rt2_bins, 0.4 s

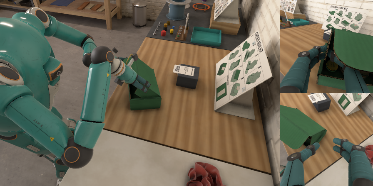R 522 -167 210, 57 24 -78, 58 -80 18, 35, tips 0 -27 145, 12 25 146, -12 25 147. L 528 103 115, 97 4 -26, 7 -99 11, 0, tips 0 8 144, 12 -5 146, -12 -8 147. Base. Camera 423 -755 742, 12 71 -70, 99 -15 1

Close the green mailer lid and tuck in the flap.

0 128 154 139 113 162 169 161 128 124 128 128 132 128 128 132 128 128 128 128 128 128 128 255 128 128 128 128 128 128 128 128 128 128 128 128
